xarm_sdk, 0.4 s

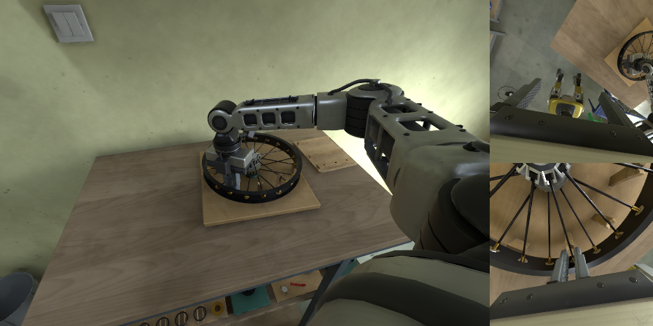R 457 -297 76, -9 0 -100, -90 -42 8, 12. L 401 48 510, 0 0 -100, 0 -100 0, 110. Base. Head -39 39. Camera 106 -54 507, 60 -49 -63, -63 -77 0
right.set_servo_cartesian([457.2, -297.0, 75.9, 175.2, 2.5, -65.0])
right.set_gripper_position(96)
left.set_servo_cartesian([400.6, 47.8, 509.9, -180.0, -0.1, 0.1])
left.set_gripper_position(850)
base.move(0.0, 0.0, 0.0)
head.move(-39.3, 39.0)

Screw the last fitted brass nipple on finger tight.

right.set_servo_cartesian([458.5, -295.3, 76.0, 146.9, 0.6, -70.4])
right.set_gripper_position(3)
left.set_servo_cartesian([400.5, 47.9, 509.8, -180.0, 0.0, 0.1])
base.move(0.0, 0.1, 0.0)
head.move(-39.2, 39.0)
